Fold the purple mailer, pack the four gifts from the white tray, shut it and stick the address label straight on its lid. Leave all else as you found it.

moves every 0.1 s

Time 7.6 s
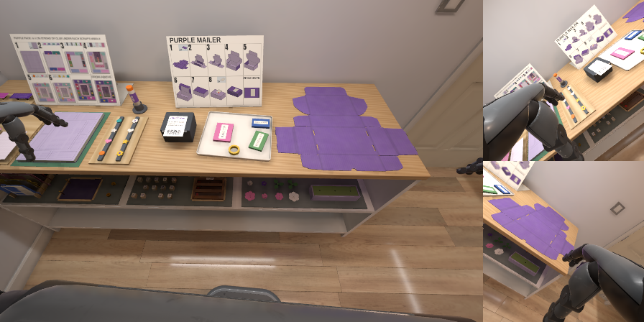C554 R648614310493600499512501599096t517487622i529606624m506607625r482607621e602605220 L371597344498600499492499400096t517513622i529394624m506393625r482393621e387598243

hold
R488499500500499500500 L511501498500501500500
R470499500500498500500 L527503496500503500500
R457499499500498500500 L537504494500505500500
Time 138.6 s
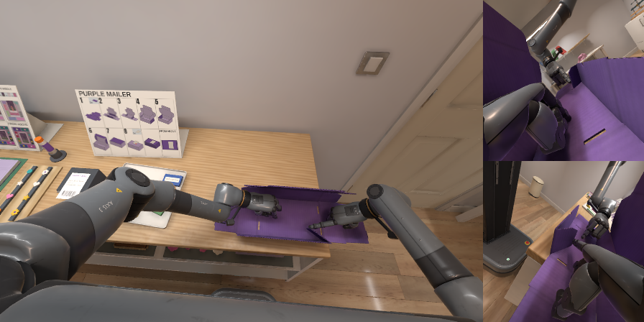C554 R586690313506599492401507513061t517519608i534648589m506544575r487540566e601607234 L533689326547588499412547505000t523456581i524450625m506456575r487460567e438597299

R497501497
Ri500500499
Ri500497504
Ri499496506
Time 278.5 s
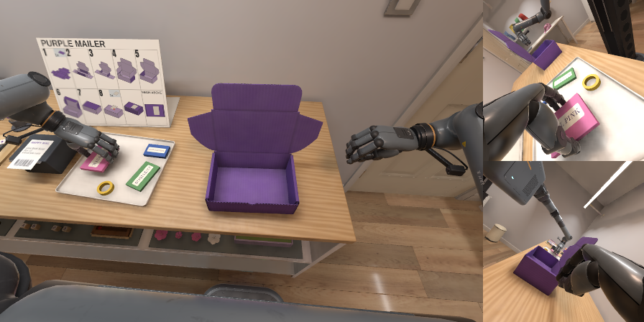C554 R574609331443582497418444511000t516547622i524553625m506552625r487552621e611595245 L385633353500600509401499516070t517497624i527411625m506410625r484414621e383551284

hold
Rt503510496i499490496
Rm500495497
hold
Rt503511496i499489496m500494497
Rt503512495i499489495
Rt503511495 Lt500486500i500508500
Rt503510496i499490496m500495497
Rt504514494i499488495m500493496
Rt504516493i499486494m500492496
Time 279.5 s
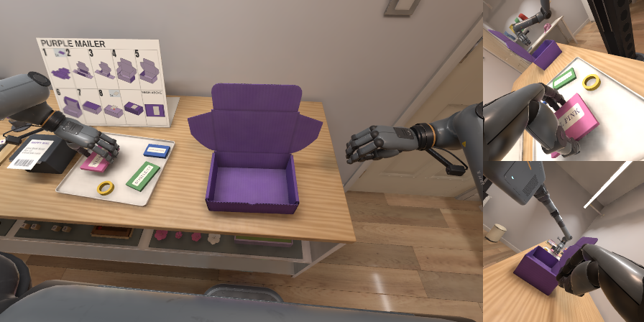C554 R574609331443582497418444511000t516548622i524553625m506552625r487552621e611595245 L385633353500600509401499516070t517497624i527411625m506410625r484414621e383551284

L503497499
L511488495e494486492
Rt504515494i499487495m500493497 L518480491
Rt504514494 L521477489
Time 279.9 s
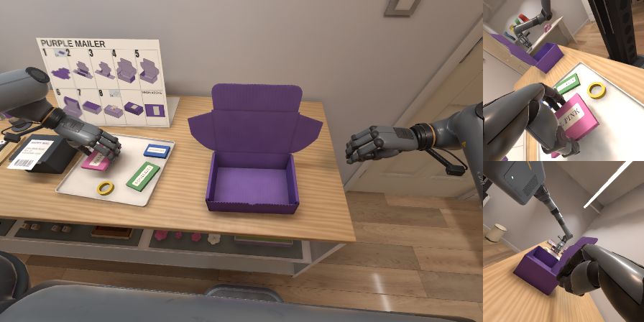C554 R574609331443582497418444511000t515548622i524553625m506552625r487552621e611595245 L391628351500600509401499516070t517497624i527411625m506410625r484414621e381546280

Rt503512495i499488495m500494497 L524479488
Rt503507497i499491496m500495497 L532482488
L541486488
Rt503510496i499490496m500494497 L546488486
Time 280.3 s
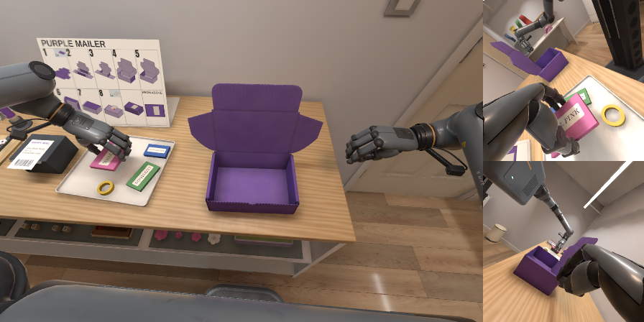C554 R574609331443582497418444511000t516547622i524553625m506552625r487552621e611595245 L406621346500600509401498516070t517497624i527411625m506410625r484414621e378539272

Rt504516493i499486495m500493497 L546488485
Rt504517492i499486494m500493496 L546487485
Rt503513495i499488495m500494497 L547489486
Rt503510496i499490496 L550492488500498499500e501492497
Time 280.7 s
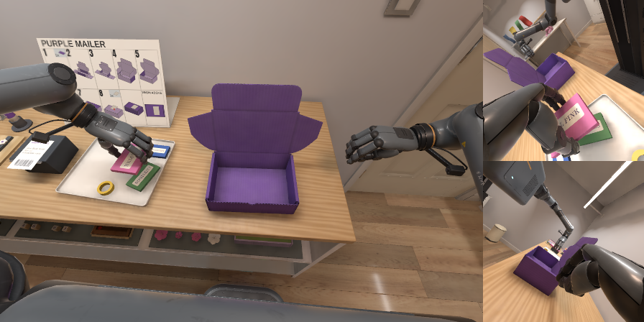C554 R574609331443582497418444511000t515547622i524553625m506552625r487552621e611595245 L426616340500600509401498515070t517497624i527411625m506410625r484414621e376535267

Rt503512495i499488496 L553495490500496499500
Rt503511496i499489496 L555495490500496500500
Rt503509496i499490496m500495497 L555496489500496500500
Rt503507498i499492497m500496498 L553496489500495499500
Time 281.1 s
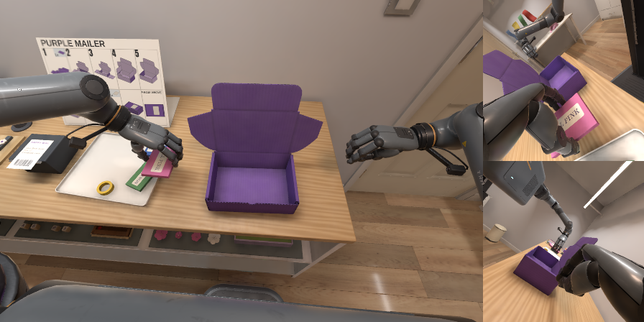C554 R574609331443582497418444511000t515547622i524553625m506552625r487552621e611595245 L449614335499600509400498509070t517497624i527411625m506410625r484414621e377533269

Rt503508497 L553496490500496499500
Rt503510496i499490496m500495497 L554497493
Rt502507498i499492497m500496498 L555498494501499499500e511504526
Rt502508497i499491496m500495497 L555499495
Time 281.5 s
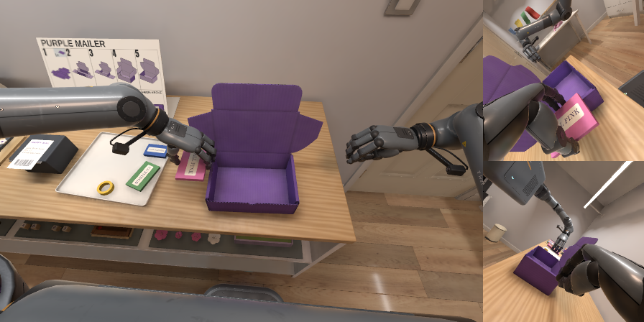C554 R574609331444582497418444511000t515547622i524553625m506552625r487552621e611595245 L472613332499600509400499505070t517497624i527411625m506410625r484414621e380535277

L555499495
Rt502507497i499492497m500496498 L556499495500500500500
Rt503511496i499490496m500494497 L556499495
Rt503512495i499489496 L555499496e530507535
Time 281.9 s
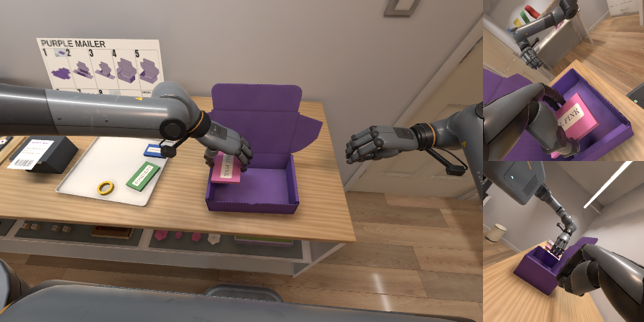C554 R574609331444582497418444511000t516547622i524554625m506552625r487552621e611595245 L496613330499600509400498505070t517497624i527411625m506410625r484414621e390539292

R500500500 L552501496
Rt503510496i499490496 L541505497
Rt503508496m500495497 L531511499
L527513500
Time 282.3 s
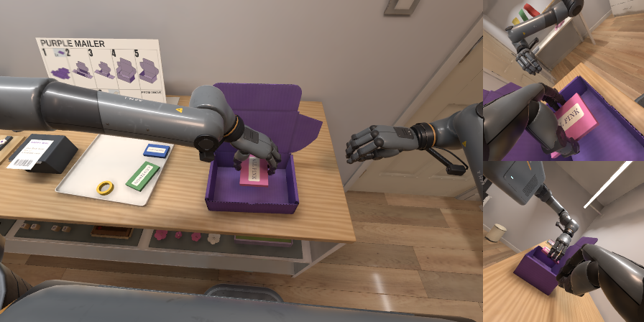C554 R574609331444582497418444511000t516547622i524553625m506552625r487552621e611595245 L513616329499600509400498505070t517497624i527411625m506410625r484414621e402543304

Rt503513495i499488495m500494497 L525519499
Rt504521491i499484493m500492496e499500500 L521534500e520521512
L515545500
Rt503511496i499489496m500494497 L506543500
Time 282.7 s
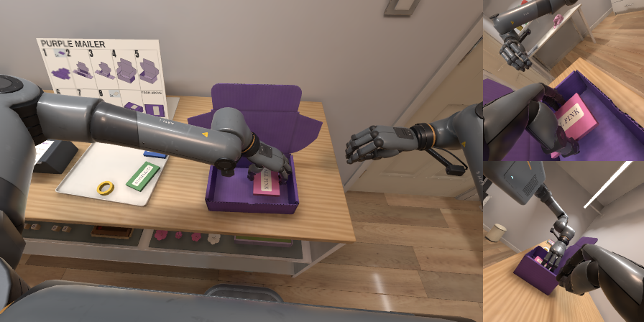C554 R574609331444582497418444511000t515549622i524553625m506553625r487552621e610595245 L522631328499600509400498506070t517497624i527411625m506410625r484414621e411552309

Rt503507497i499491496m500495497 L500535500
Rt503505498i499492497m500495498 L499523500
L499514500
Rt503511496i499489496m500494497
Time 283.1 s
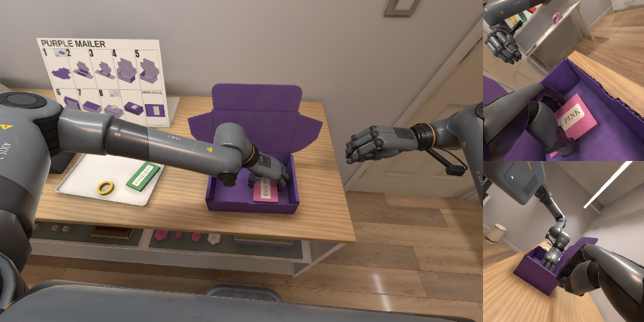C554 R574609331444582497418444511000t516547622i524554625m506552625r487552621e611595245 L522639329500600510400499506070t517497624i527411625m506410625r484414620e413559309

Rt503509496i499490496m500495497 L499503500t502487500i500508500r499502500
Rt502508497i499491496
Li500508500r499501501
Rt503513495i499488496m500494497
Rt504515494i499487495m500493497
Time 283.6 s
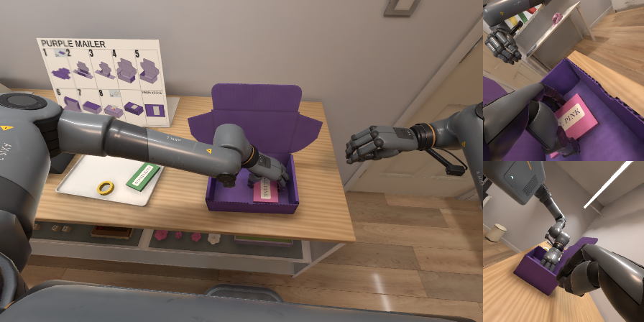C554 R574609331443582497418444511000t515547622i524553625m506552625r487552621e611595245 L522639329500599510400500506070t518497624i527411625m506410625r484415621e412560309

Rt503511496i499489496m500494497
Rt502505498i499492497m500496498
Rt502504498i499493497
hold
Rt503510496i499491496m500495497
Rt504516493i499487494m500493496
Rt504518492i499486494
Rt504518492m500492496 Lt500486500i500508500r499501500
Ri499486494
Rt504515493i499487494m500493496
Rt504514494i499487495
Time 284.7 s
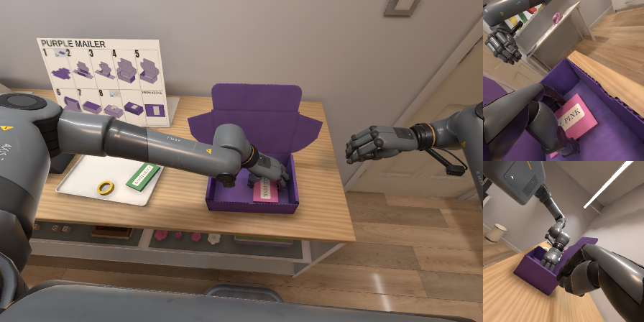C554 R574609331443582497418444511000t515548622i524553625m506552625r487552621e611595245 L522639329500599510400500506070t517497624i527411625m506410625r484415620e412560309

hold
Rt504515493
Rt503513495i499488495m500493497
Rt503512495m500494497
Rt503511495i499489495 Lt500493500i500504500m500502500r499501500
Rt503509496i499490496m500494497 Lt500499500i500501500m500501500r500501500
Rt503512496i499489496 Lt500501500i500499500m500499500r500499500
Rt504516493i499487494m500493496 Lt500501500i500498500m500498500r500498500
Rt503512495i499488495m500494497 Lt500502500i500497500m500497500r500497500
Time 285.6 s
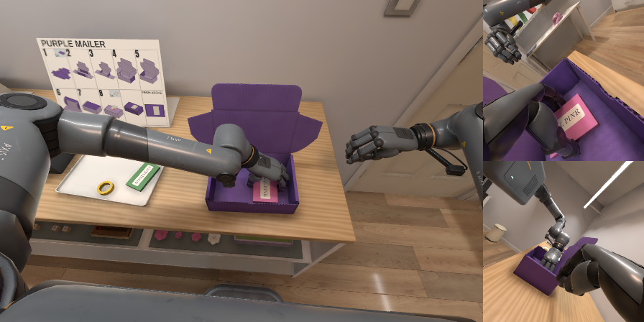C554 R574609331443582497418444511000t515548622i524553625m506552625r487552621e610595245 L522639329500599510400499506073t517499623i528410624m506409625r484414620e412560309

Rt503506498i499492497m500495498 Lt500502500i500497500m500497500r500496500
Rt503509496i499490496m500494497 Lt500505500i501493500m500494500r499489501
Lt500503500i501493500r499488501
Rt503508497i499491496m500495497 Li501494500m500497500r499493500
